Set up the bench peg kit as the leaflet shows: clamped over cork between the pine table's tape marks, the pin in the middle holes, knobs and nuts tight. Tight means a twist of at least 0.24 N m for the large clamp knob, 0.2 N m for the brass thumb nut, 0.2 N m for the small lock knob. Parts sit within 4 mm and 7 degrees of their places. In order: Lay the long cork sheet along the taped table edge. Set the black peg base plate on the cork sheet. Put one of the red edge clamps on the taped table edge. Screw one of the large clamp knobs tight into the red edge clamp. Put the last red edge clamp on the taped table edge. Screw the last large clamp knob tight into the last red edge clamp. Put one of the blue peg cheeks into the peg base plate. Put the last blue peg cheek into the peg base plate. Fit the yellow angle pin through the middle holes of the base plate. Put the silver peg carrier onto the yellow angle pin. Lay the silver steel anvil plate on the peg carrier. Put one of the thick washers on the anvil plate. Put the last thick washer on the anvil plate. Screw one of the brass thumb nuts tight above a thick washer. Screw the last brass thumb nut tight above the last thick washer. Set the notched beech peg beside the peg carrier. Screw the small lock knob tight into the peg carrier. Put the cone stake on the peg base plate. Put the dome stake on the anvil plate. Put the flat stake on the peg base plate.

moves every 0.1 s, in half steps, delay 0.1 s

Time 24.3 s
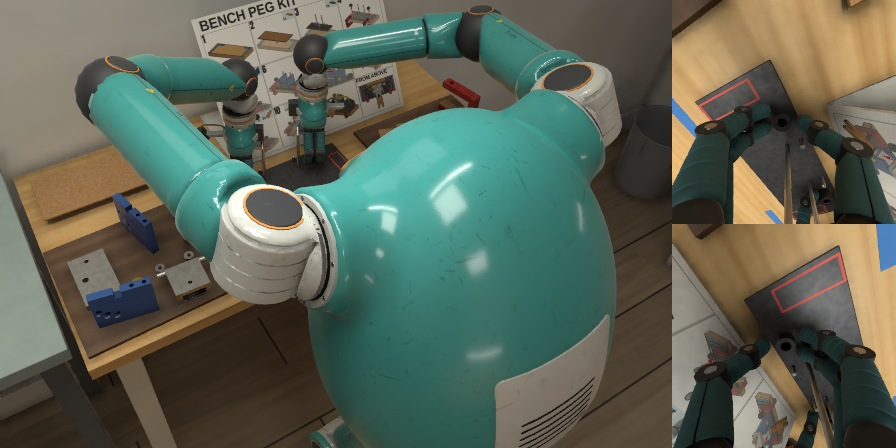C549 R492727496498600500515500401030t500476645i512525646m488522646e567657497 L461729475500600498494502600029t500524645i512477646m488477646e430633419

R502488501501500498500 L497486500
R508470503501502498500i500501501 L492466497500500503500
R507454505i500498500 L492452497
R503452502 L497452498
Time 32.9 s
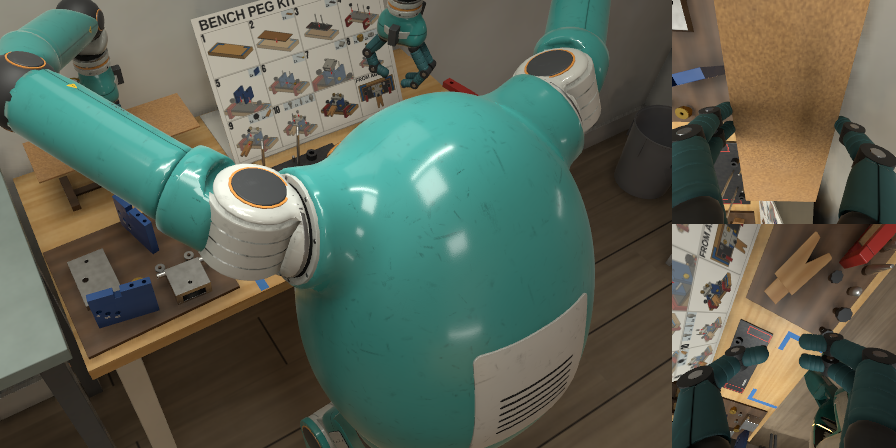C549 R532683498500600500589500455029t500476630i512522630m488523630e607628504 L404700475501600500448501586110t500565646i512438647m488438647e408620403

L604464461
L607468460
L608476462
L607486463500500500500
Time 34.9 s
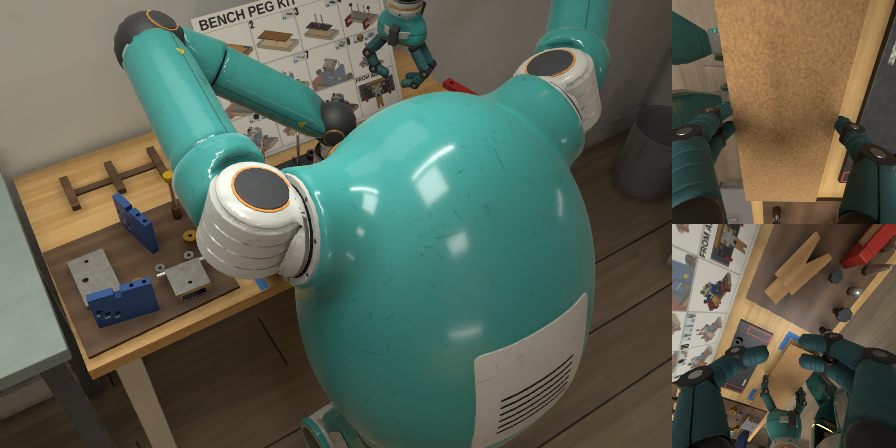C549 R532683498500600500589500455029t500476630i512522630m488523630e607628504 L503725444500600500448500585110t500565646i512438647m488438646e440626436

hold
L501514498506500502500
L502528497509500504500
L502528497508500503500
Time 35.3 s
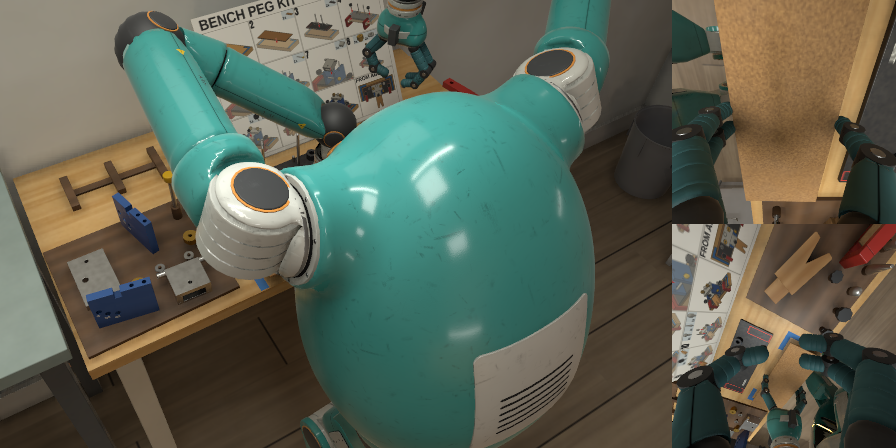C549 R532682498500600500589500455029t500476630i512522630m488523630e607628504 L503726444500600502448499585110t500565646i512438647m488438646e440627437

L500520500e510510507
L500510500e507502505
hold
L499500502t500487501m500513502
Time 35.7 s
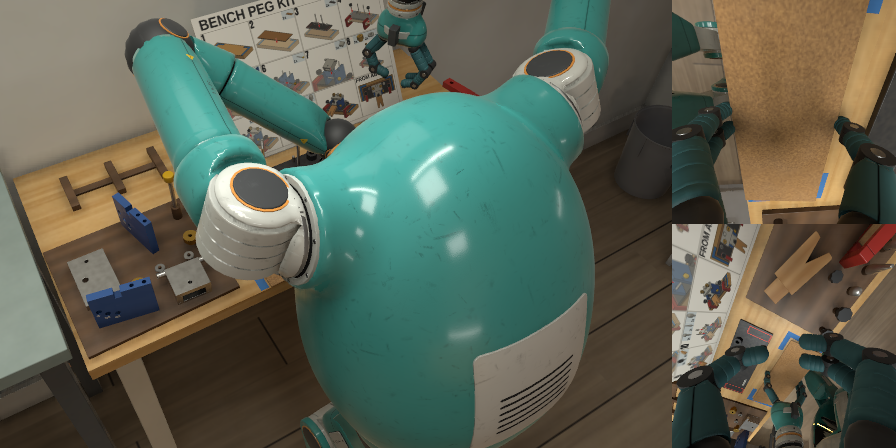C549 R532683498500600500589500455029t500476630i512522630m488523630e607629504 L504730444499600504448495585110t500565646i512438647m488438646e442630438

hold
Lt500490502i500509502m500510502
Lt500497501i500503501m500503501
Lt500501501i500499500m500499500
Lt500502500i500498500m500498500
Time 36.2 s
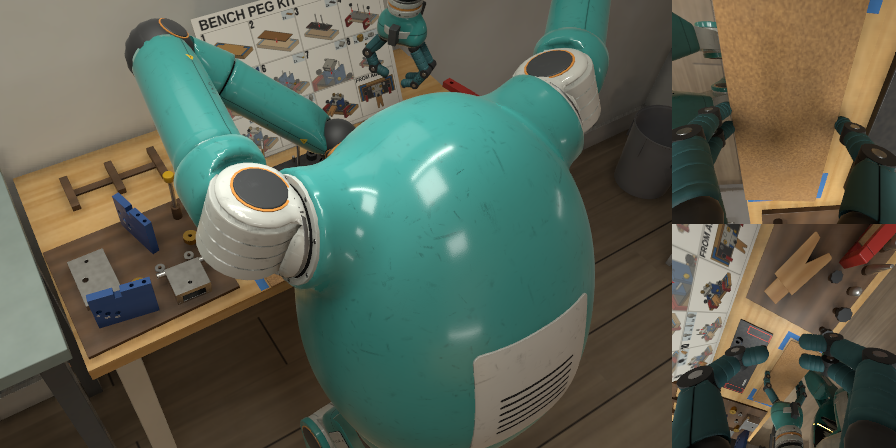C549 R532682498500600500589500455029t500476630i512522630m488523630e607629504 L504730444498600505448495585111t500566646i512437647m488437646e442630438

Lt500503500i500497500m500497500
Lt500504500i500496500m500496500
Lt500508500i500492500m500490500
Li500493500m500492500
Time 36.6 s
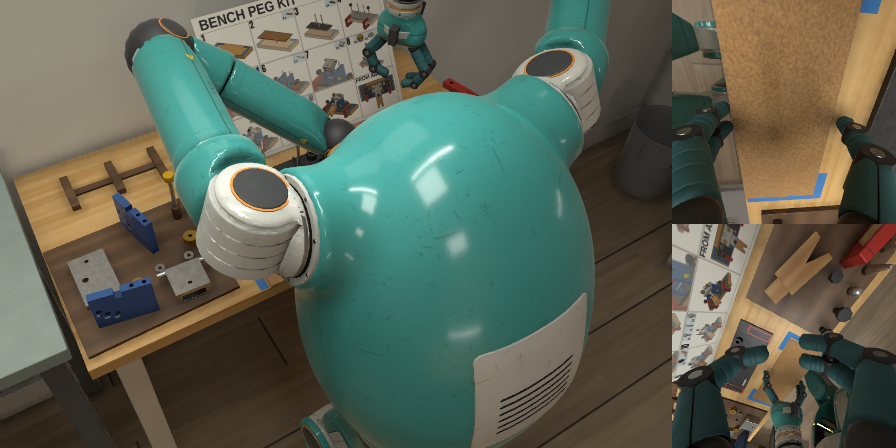C549 R532683498500600500589500455029t500476630i512522630m488523630e607629504 L503731444498600505448495585120t500570646i512433647m488433646e442630438

hold
hold
hold
hold
R486516500 L500474500
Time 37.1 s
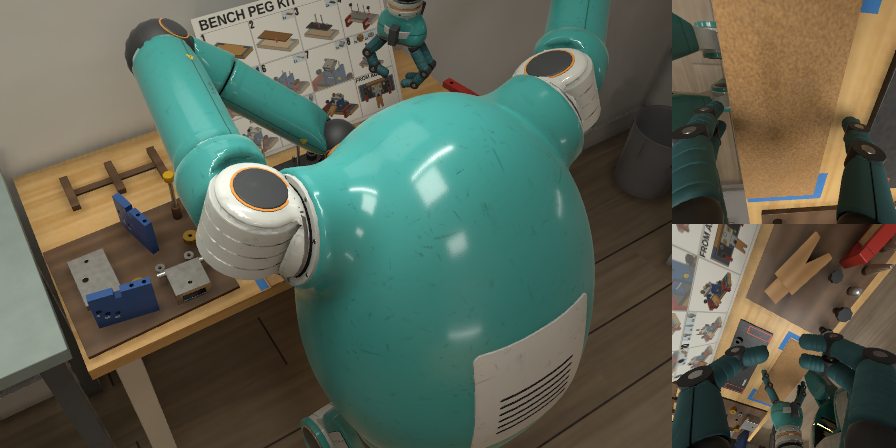C549 R532683498500600500589500455029t500476630i512522630m488523630e607629504 L503731444498600505448495585126t500575646i512426647m488426646e442630438

R467532498 L500446500
R451548497500502500500 L493420503
R437562495 L484404508t500496500i500504500m500505501e478422472
R427570495500502500500 L468406517500500497500t500495500i500505500m500506501e461424458
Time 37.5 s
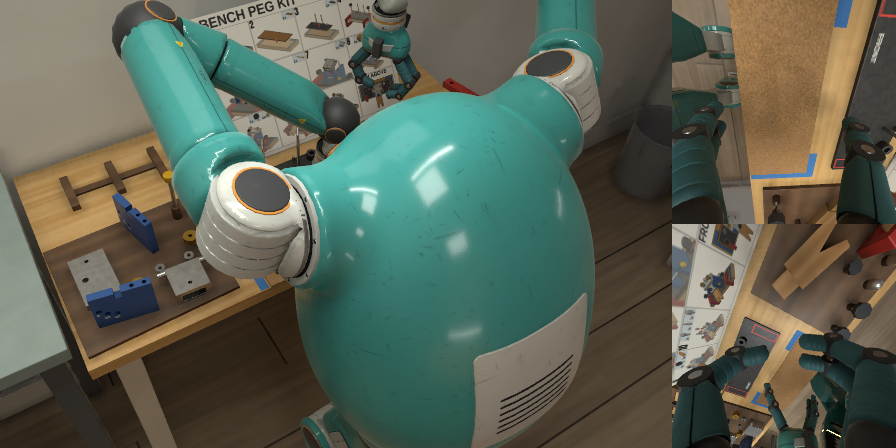C549 R524691497500600499589500454029t500476630i512522630m488523630e600633507 L502717445498600505448495585126t500575646i512426647m488426646e440622436

R425574496 L453416525500500493500m500505500
R423580494502504501500 L434430534501500491500t500497499i500503499m500504499
R422576496 L422442540501500491500t500497499i500503499m500503499
R427570495502502501500 L420474544501498491500t500497500m500502500
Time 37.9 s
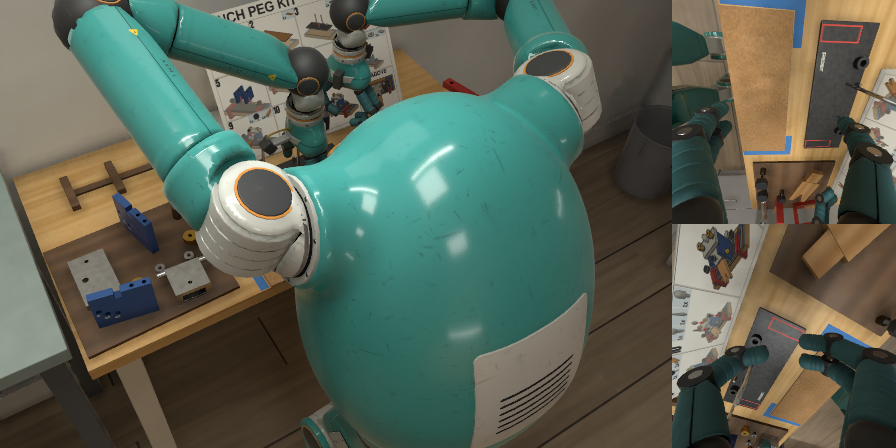C549 R507707496500600499588500453029t500476630i512522630m488523630e583645509 L491700451503600507448496585119t500569646i512433647m488433647e428609424

R433566497502502501500 L423508543503498490500t500494502i500505502m500506502
R448554497 L424540542503500490500t500499500i500501500m500501500
R462538498 L425562540503500492500t500496501i500505501m500505501e467546474
R481520499 L436570535503498492500t500490502i500509501m500508501e477546484
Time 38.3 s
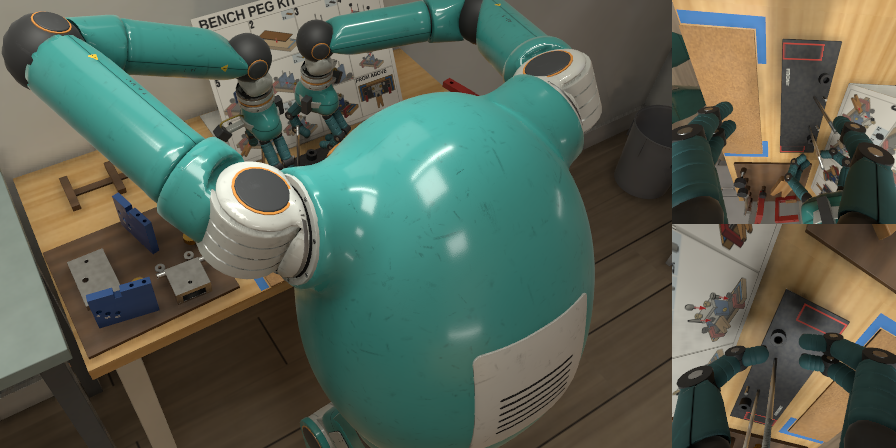C549 R494720495500600500587500452029t500476630i512522630m488523630e569654507 L474704461511599508447499585112t500565646i512436647m488437647e416613412

R494504501 L450566529503498492500t500501499i500498499m500498499
R500500500500502500500 L467564516502500494500
L481554509502500497500
R500498500500500500500 L494532505
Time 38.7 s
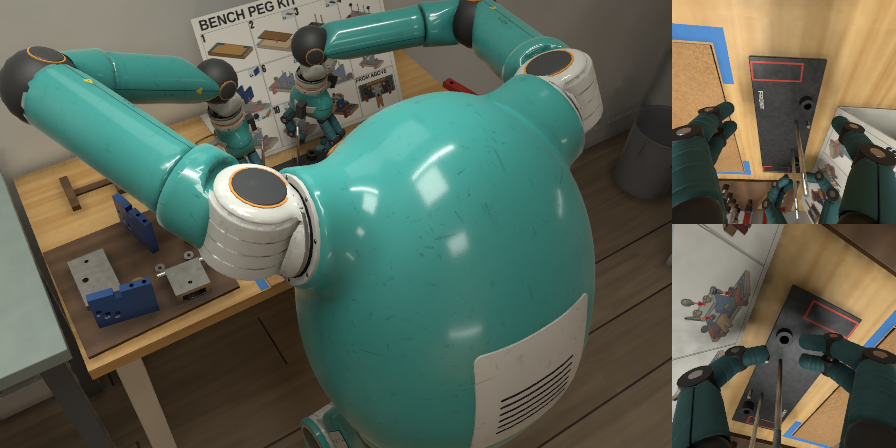C549 R492722495500600500587500451029t500476630i512522630m488523630e566655506 L464716466516598510446501584109t500563646i512438647m488438647e412624410

hold
Li500499500m500499500
hold
R500504500 L500504500501500498500
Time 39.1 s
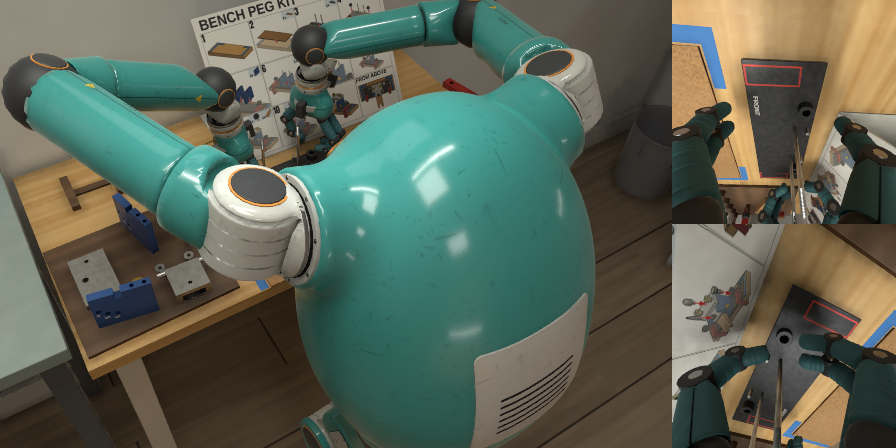C549 R492722495500600500587500451029t500476630i512522630m488523630e566655506 L464721466516598510446500584114t500566645i512435646m488435646e412626410

R500518500 L502518501501500496500
R501532498499500502500 L503532500499500494500
R503534500 L503534500498500496500
R503530500 L502530501
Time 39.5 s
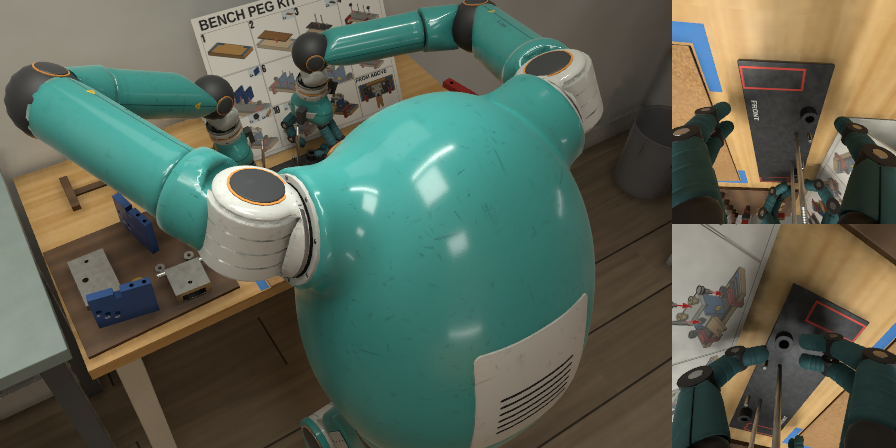C549 R492726495499600499587500451029t500476630i512522630m488523630e566657505 L464725466519598510446502584115t500566645i512434646m488435646e411630410

R500522500 L500522500
R500514500 L500516500
R500506500 L500506500
hold
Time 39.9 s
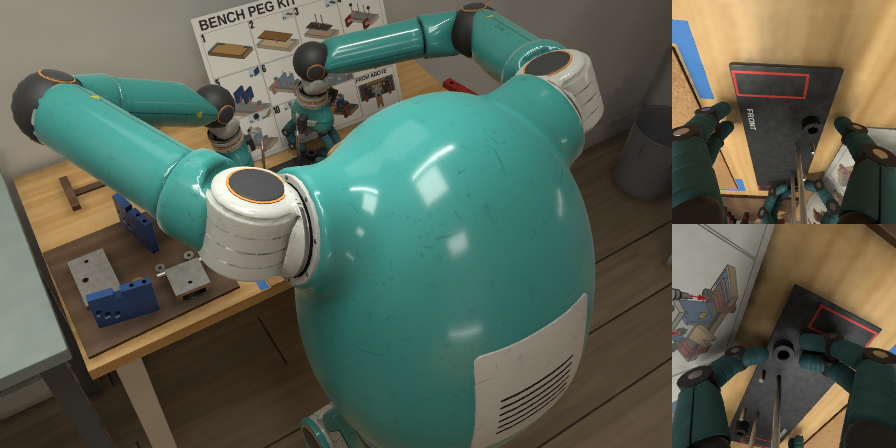C549 R492730495499600500587500451029t500476630i512522630m488523630e566659505 L464730467520598510446502584115t500566645i512434646m488435646e412633411

hold
Rt500503500i500496500m500496500
Rt500504500i500495500m500495500
hold
Rt500503500i500495500m500495500
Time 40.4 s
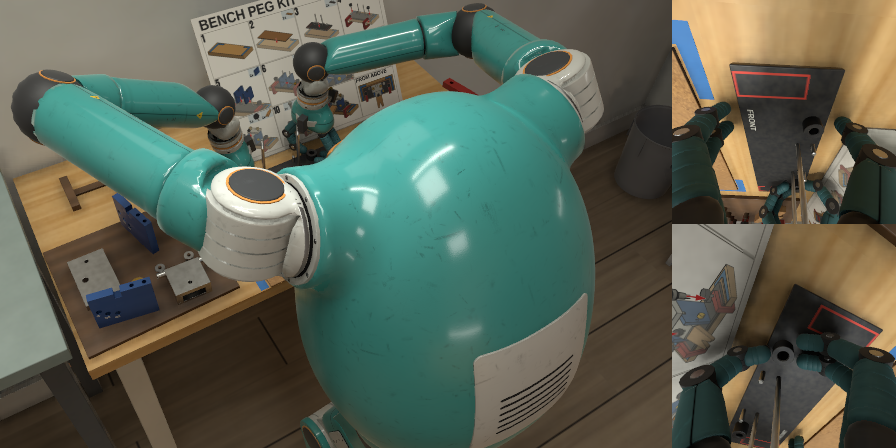C549 R493731495499600500587500451023t500479630i512519630m488519630e566660505 L464730466520598510446502584115t500566645i512434646m488435646e412633411

Rt500503500i500495500m500495500
Rt500503499i500495500m500495500
Rt500498499i500495500m500495500
Ri500495500m500495500
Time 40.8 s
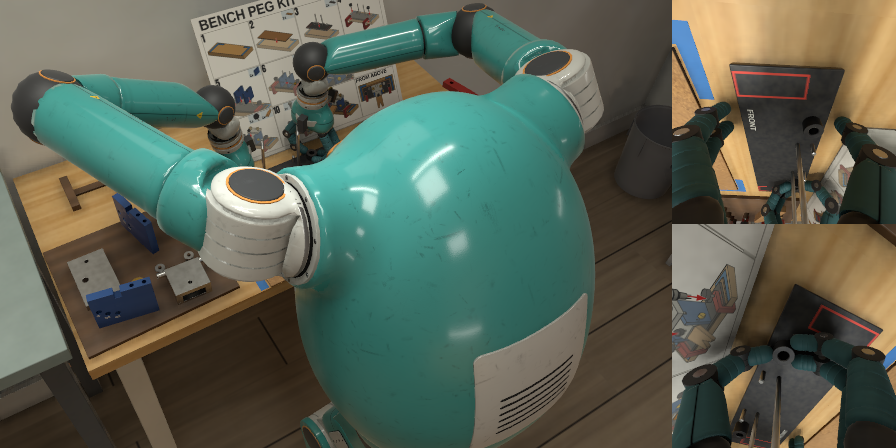C549 R492731495499600500587500451016t500481630i512514630m488514631e566660505 L464730466520598510446502584115t500566645i512434646m488435646e412633411

Rt500498500i500495500m500501500
Rt500504499i500498499m500498499
Rt500511495i500494496m500493496
Rt500515493i500491494m500489494
Rt500514493i500490494m500488494
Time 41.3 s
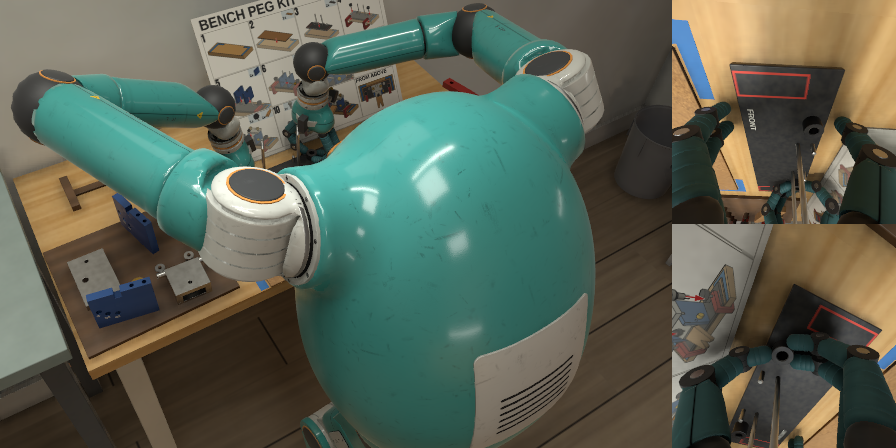C549 R493731495499600500587500451014t500481629i512511631m488513631e566660505 L464730466520598510446502584115t500566645i512434646m488435646e412633411

Rt500513493i500490493
R498490499502500494500t500514491i500488492m500487492
R497478498503500490500t500516490i500486491m500485491
R492468497504500488500t500518488i500485490m500484489
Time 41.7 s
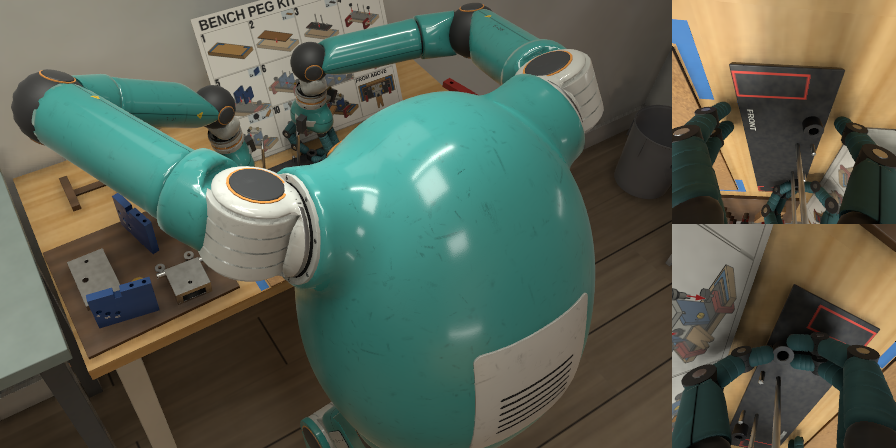C549 R493730495503600500587497451013t500482629i512511631m488513631e565659504 L464730466520598510446502584115t500566645i512434646m488435646e412633411

R492462497504498488500t500517489m500483489
R493466495503498485500m500483488
R493458495503500485500
R492458497502500487500
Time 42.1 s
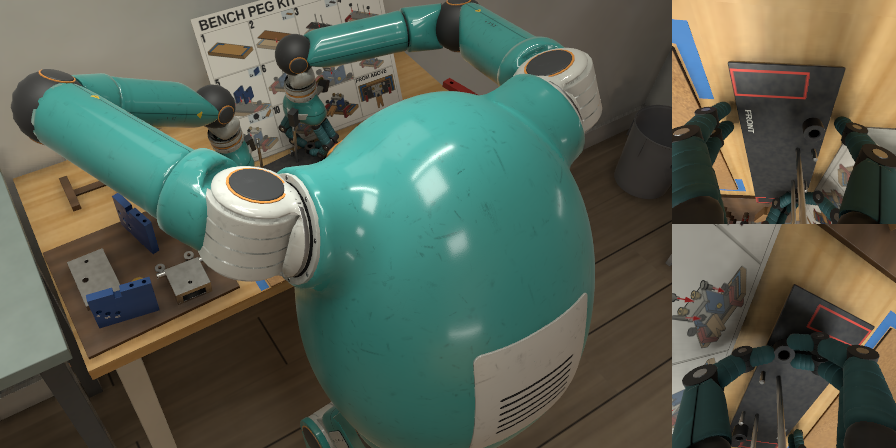C549 R492724495513599502587490451012t500483629i512511631m488513632e559656504 L464729467520598510446502584115t500566645i512434646m488435646e412633411

R494466498502498487500
R498478499
hold
R501492498500500500500
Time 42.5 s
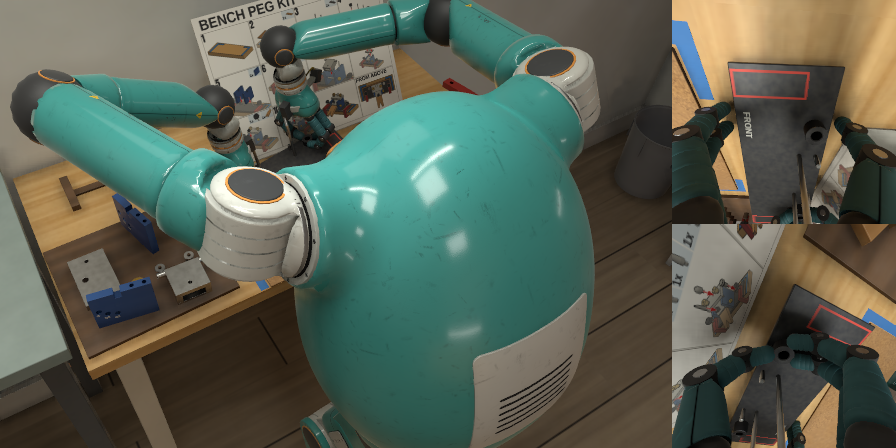C549 R491719495520598504586484451012t500483629i512511631m488513632e553652503 L464729466520598510446502584115t500566645i512434646m488435646e412633411

hold
R500494500
Lt500495500i500505500m500505500
Li500506500m500506500
Lt500495500i500506500m500506500
Li500506500m500506500
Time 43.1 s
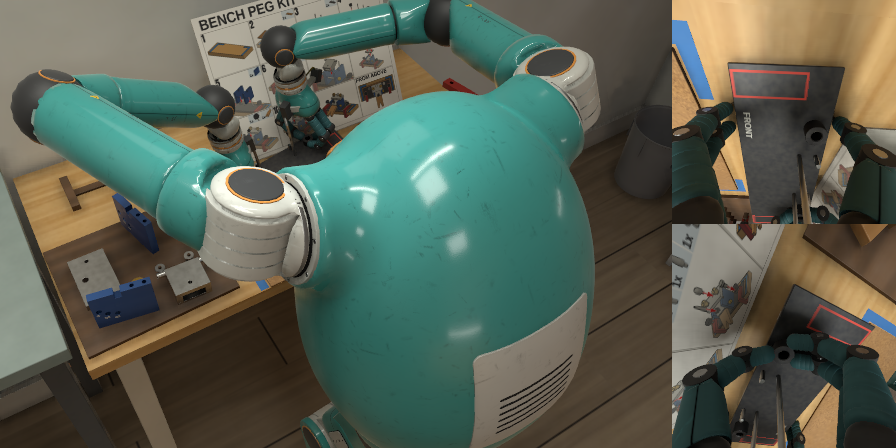C549 R491719495520598504586484451012t500483630i512511631m488513632e553652503 L464729467520598510446502584107t500563645i512438646m488438646e412633411

Li500506500m500506500
Lt500498500i500506500m500506500
Lt500497500i500501500m500501500
Lt500496500
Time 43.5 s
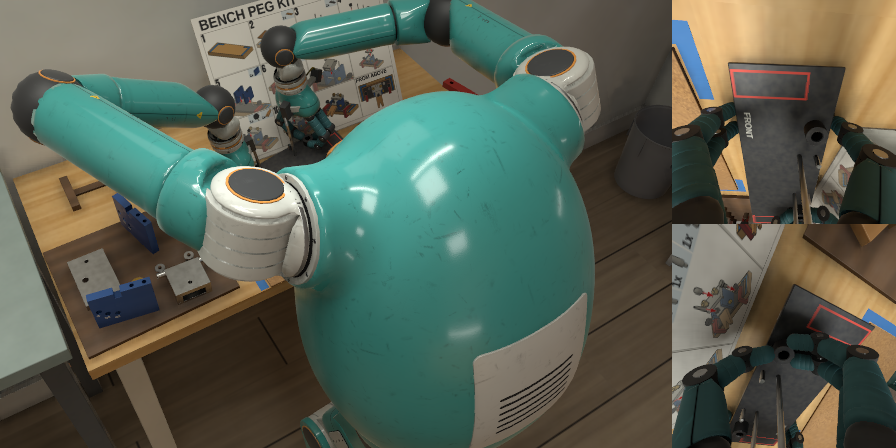C549 R491719495520598504586484451012t500483630i512511631m488513632e553652503 L464730466520598510446502584100t500560645i512443646m488443646e412633411

Lt500499500i500502500m500502500
Lt500488501i500513501m500513501
Rm500482487 Lt500474500i500524500m500524500
L500500500t500463497i500532499m500532499
hold
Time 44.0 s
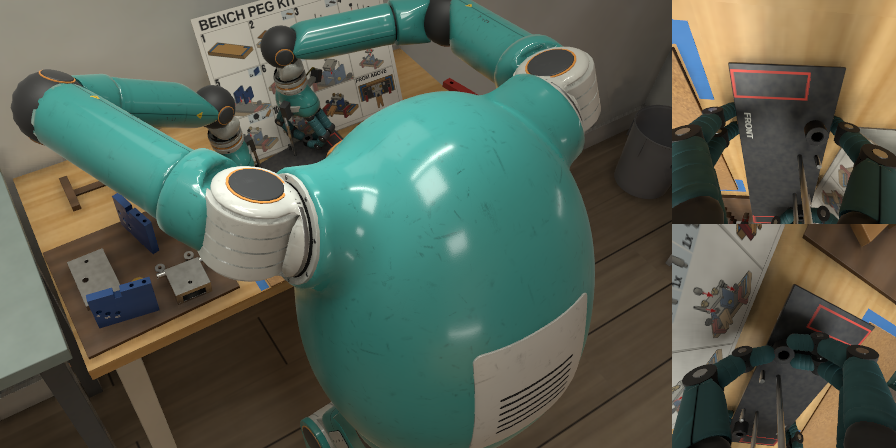C549 R491719495520598504586484451012t500482630i512511631m488513632e553652503 L464730466520598510446502584094t500557646i512445646m488446646e412633411

Lt500462496i500532498m500532498
Lm500531498
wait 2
R501474498 L500482500
R502458497500500500500 L501466498
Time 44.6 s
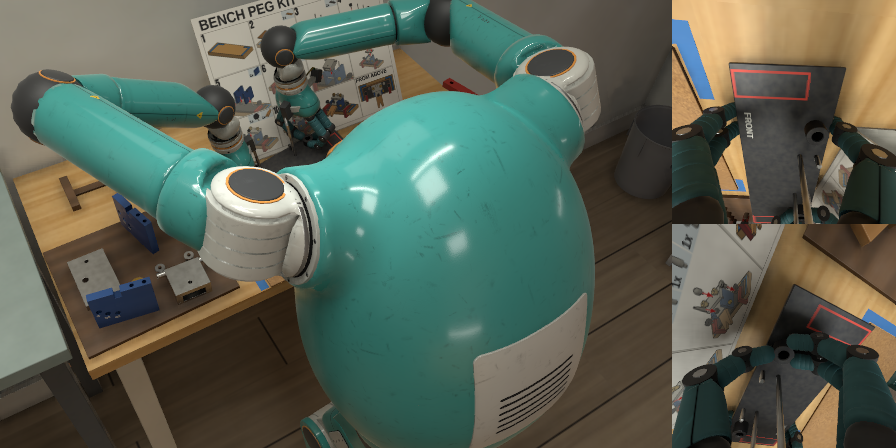C549 R491719495520598504586484451012t500482630i512511631m488513632e553653503 L464730466520598510446502584093t500556646i512446646m488446646e412633411

R510456485e507476507 L506460487e496466492
R519466469e513482509 L516462470
R532478452e519494508 L529474452
R538488439500502500500e523502506 L536486442500502500500
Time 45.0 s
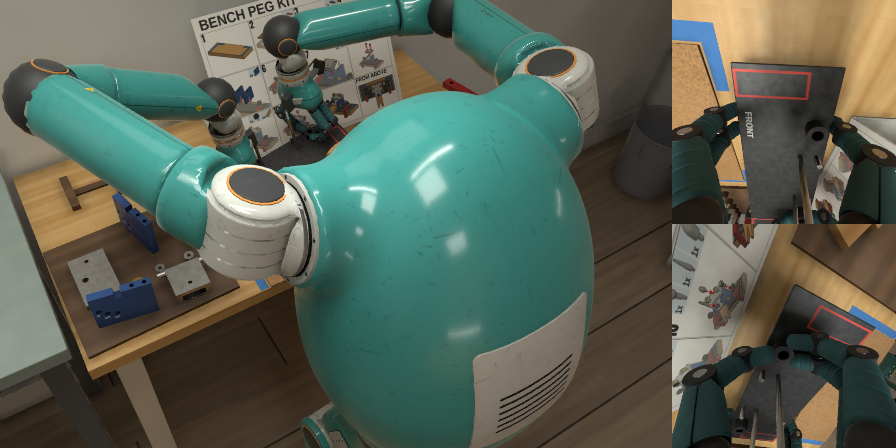C549 R493712491520598504586484451012t500482630i512511631m488513632e554649504 L466723464519598510446502584093t500557646i512446646m488446646e411628410

R543494432e519506504 L541494436
R541494431e518506503 L543496432
R543496430e513506502 L541494431
R543496430498500499500e509508501 L540494433
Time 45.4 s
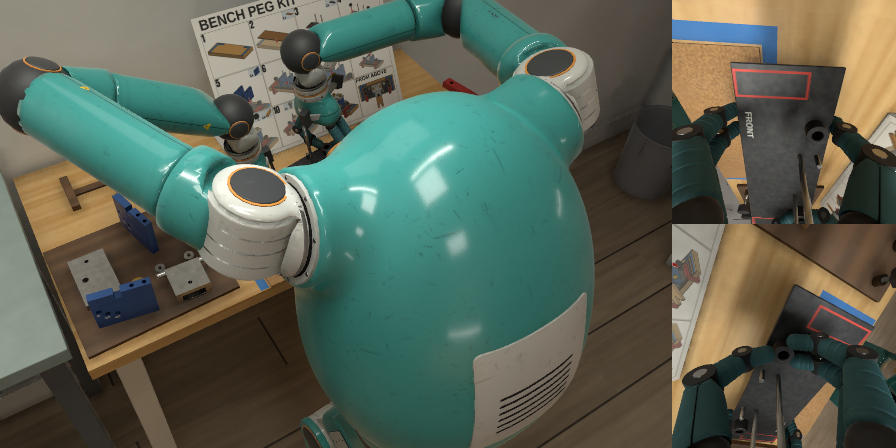C549 R501711480520598504585485450012t500482630i512511631m488513632e559650505 L474722452519598511447501585093t500557646i512446646m488446647e410626408

R542496434e504510501 L541498436
R537496441498500499500e501510498 L538500443498500499500
R527506455e500512497 L526508460
R515516472t500517489i500486490m500482485e500514497 L516516474
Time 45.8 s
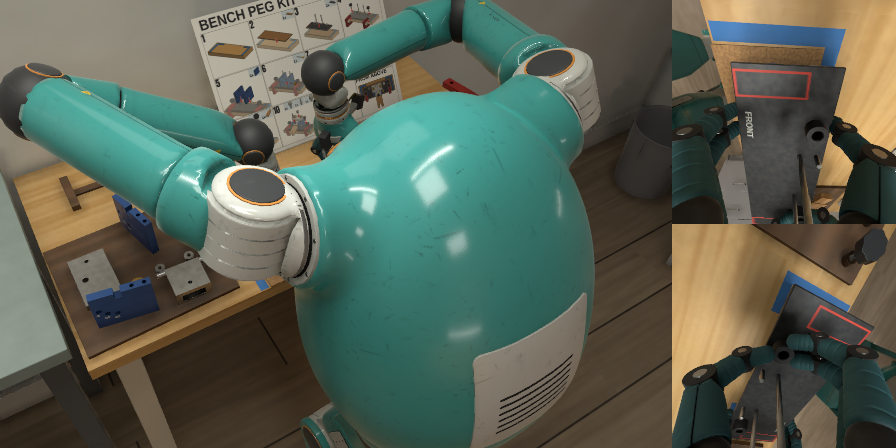C549 R511712464520598504585485449012t500482630i512511631m488513632e560653505 L483722436519598511448501585093t500557646i512446646m488446646e410629408

R506512487e501510498 L508512489
R501500496e500502500
Re500496500 L499494502498500499500
hold
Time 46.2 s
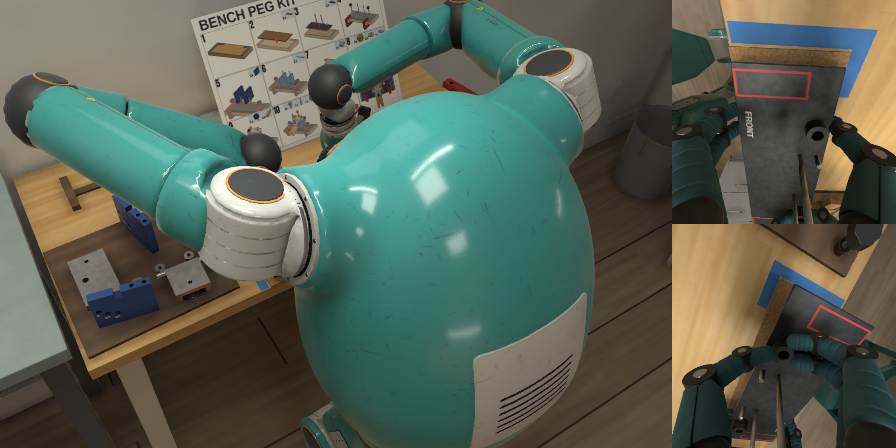C549 R513715461520598504585484449012t500482630i512511631m488513632e560655505 L485725433519598510448501585093t500557646i512446646m488446646e410633409

hold
R500500497497500498500 L501500498497500498500
R501504496 L501506496495500497500
R501506496496500499500 L501508496
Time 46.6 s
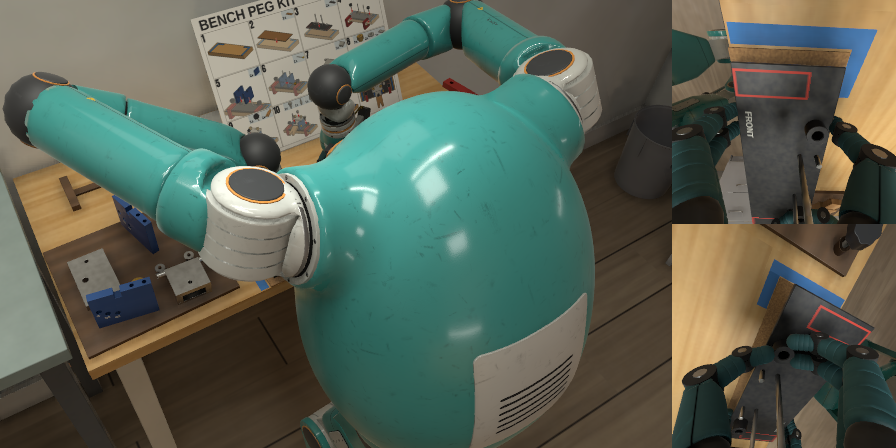C549 R513715460521598503584483449012t500482630i512511631m488513632e560655504 L485725433520598510448502586093t500557646i512446646m488446646e410633409

R500502497 L500506497
R500498500
hold
hold
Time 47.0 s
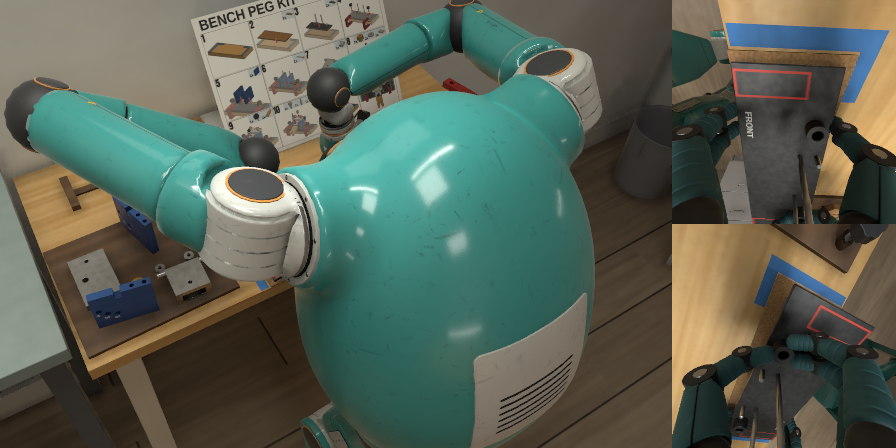C549 R513717460521598501584482449012t500482630i512511631m488513632e560656504 L486727432521597508449503586093t500557646i512446646m488446646e410634409

hold
L500502500t500480500i500516500m500516500
Lt500499500i500500501m500500501
Lt500502500i500499500m500499500
Lt500503500i500498500m500498500
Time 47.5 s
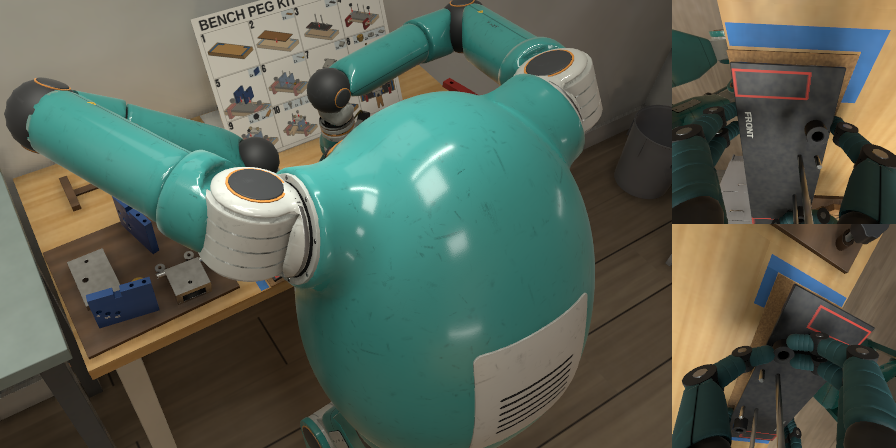C549 R513717460522598501584482449012t500482630i512511631m488513632e561657504 L486728432521597508449504586095t500557645i512445646m488445646e410634409

Lt500503500i500497500m500497500
Lt500507500i500493500m500493500
Ri500486491 Lt500513500i500485500m500485500
R498492499500498500500 Lt500514500i500488501m500488501
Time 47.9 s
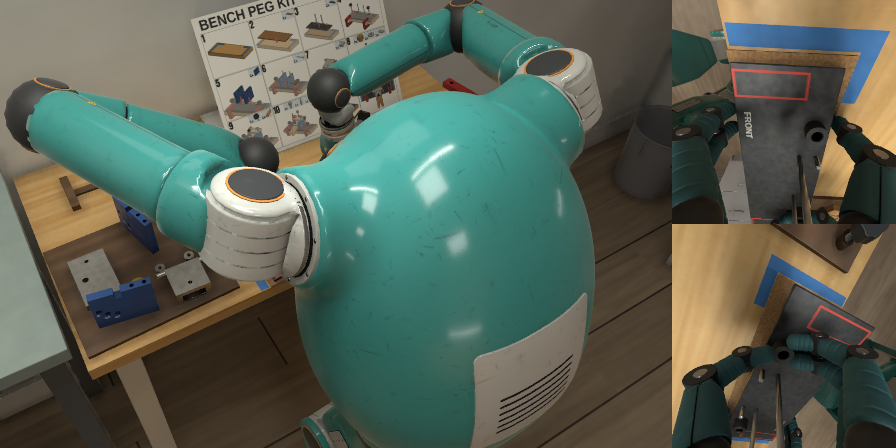C549 R513717460522598501584482449012t500482630i512511631m488513632e561657504 L485728433521597508448504585107t500564646i512439647m488439647e410634409

Li500490500m500490500
hold
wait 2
Lt500499500
hold
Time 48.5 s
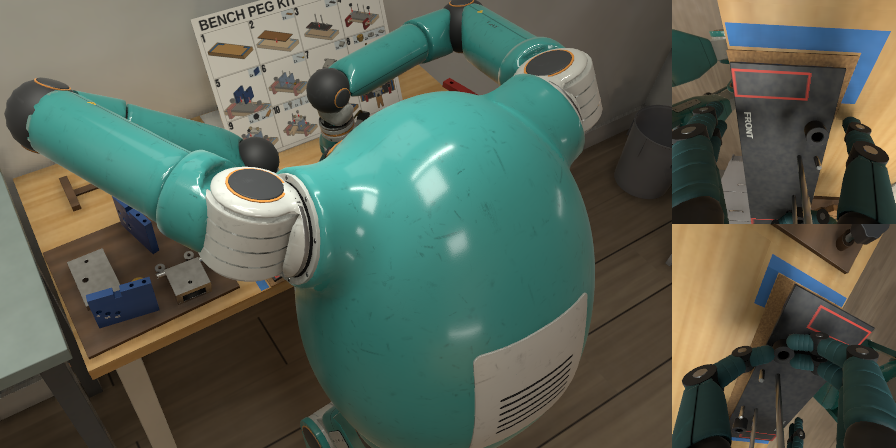C549 R513717460522598501584482449012t500482630i512511631m488513632e560657504 L485728432521597508448504585126t500576645i512426647m488426647e410634409

Rm500481484
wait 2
R504508501498498506500 L500488500497500505500
R508522503496498512500 L502476501495500511500
R508528503496498517500 L504472501495500514500
R508528503496498517500 L503474500497500515500
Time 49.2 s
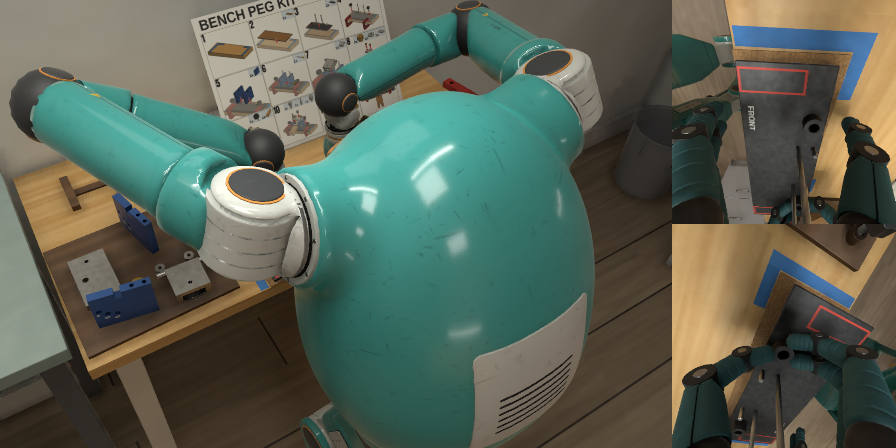C549 R514721460516599500585486450012t500482630i512511631m488513632e564658505 L486725433516599506448504585126t500575645i512426647m488426647e412632411

R508528503497500515500 L501474498495500514500
R506524502497500515500 L500474500495500514500
R506516502497498515500 L502474501494500515500
R503508502498498513500 L503476500495500514500
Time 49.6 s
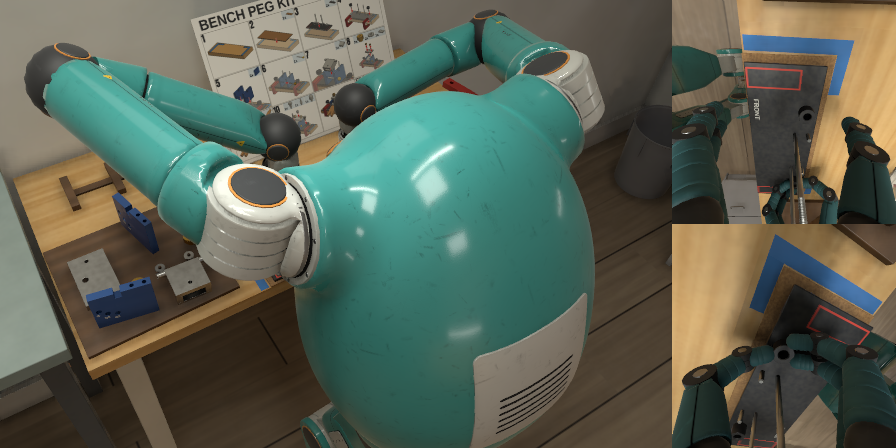C549 R515729461504600497587495450012t500482630i512511632m488513632e573663504 L485719432505600502448501585126t500575645i512426647m488426647e416627417

R502502501499498509500 L503484500497500508500
R502500501i500487492 Le509488509
hold
R502500501500500500500
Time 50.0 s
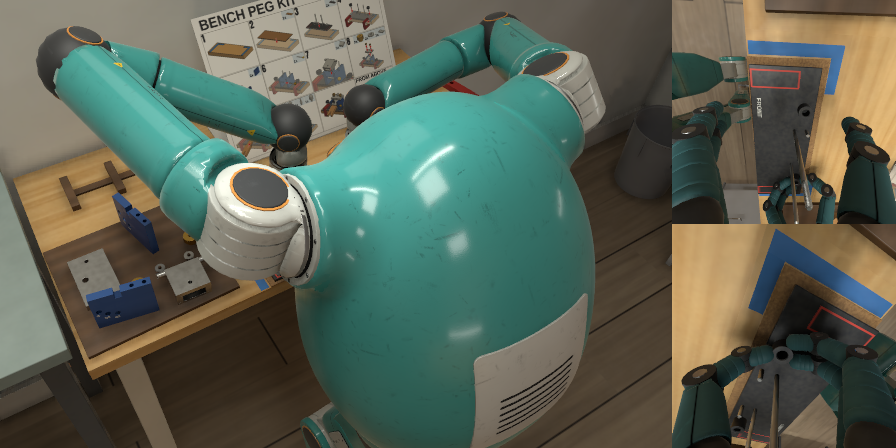C549 R515729461499600495587499451012t500482630i512510631m488512631e578663504 L486716432500600500448500585126t500575645i512426647m488426647e420623420

R500494500
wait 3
R500494500
R500494500500500500500
hold
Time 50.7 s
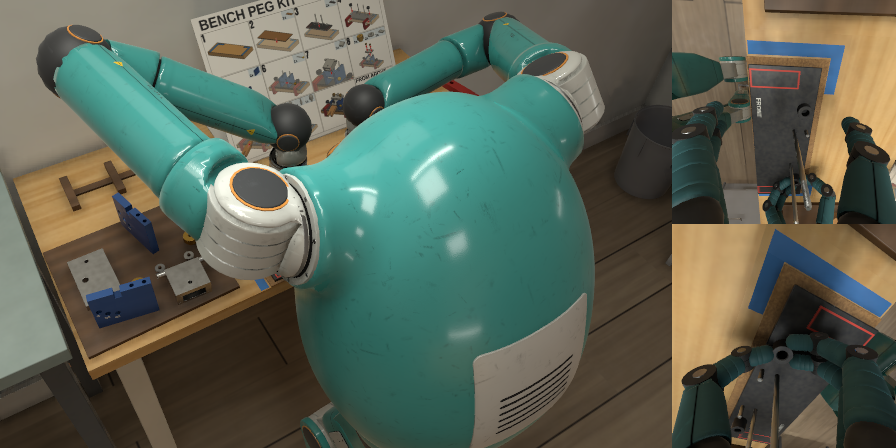C549 R515729461499600495587498450012t500482630i512510631m488512631e578664505 L486716432500600500448500586126t500575645i512426647m488426647e420623421

hold
Rt500517490i500488493m500483488
R500500500t500509496i500494497m500491494
Rt500499500i500499500m500500499
Rt500498500i500502500m500502500
Rt500497500i500503500m500503500
Rt500496500i500505500m500504500
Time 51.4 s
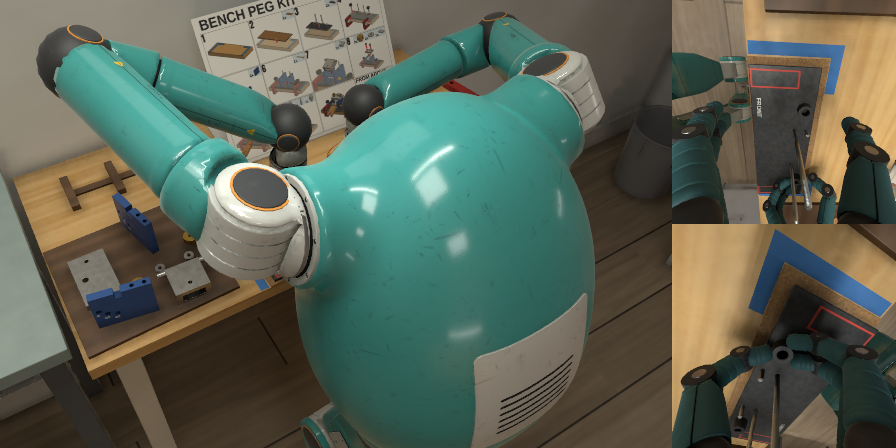C549 R515729461499600495587498450015t500480630i512511631m488513631e578664505 L486716432500600500448500585126t500575645i512426647m488426647e420623421

Rt500493500i500511500m500509500
Rt500496499m500507499
Rt500500499i500506499
hold
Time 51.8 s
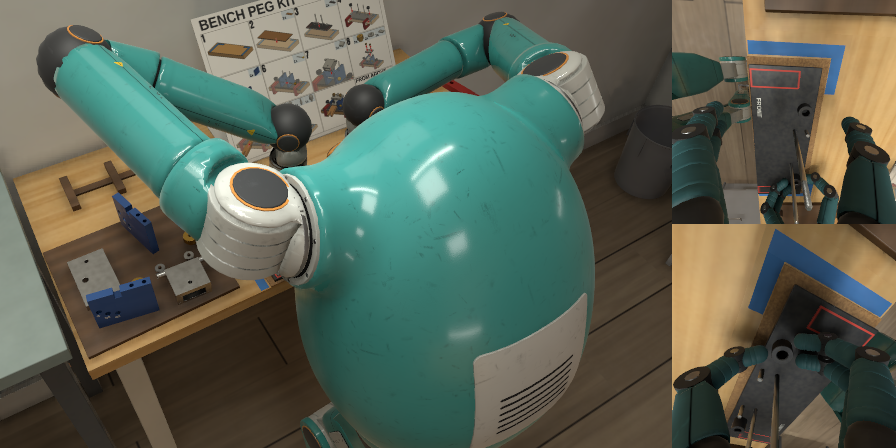C549 R515729461499600495587498450028t500474630i512520631m488520631e578664505 L486716432500600500448500585126t500575645i512426647m488426647e420623421

hold
R500488500t500501500
R502472501502500501500
R500460503
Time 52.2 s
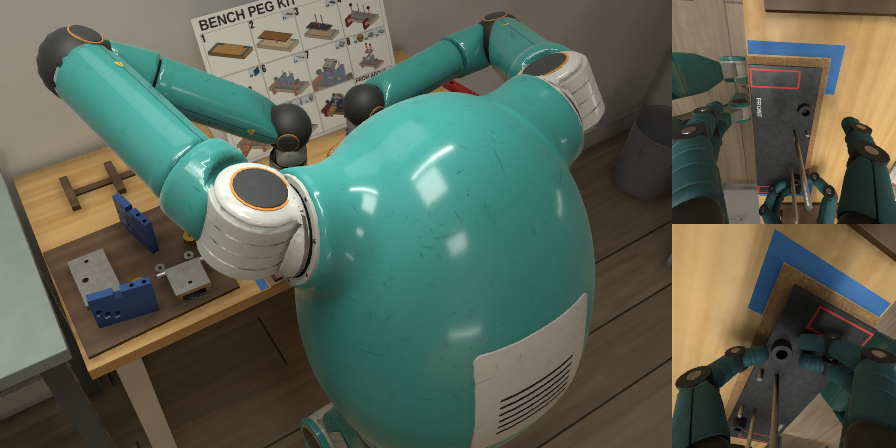C549 R515728461499600495587498450028t500476629i512521630m488522630e578663505 L486716432500600500448500586126t500575645i512426647m488426647e420623421

R500456500
R498466499
R500484500
hold
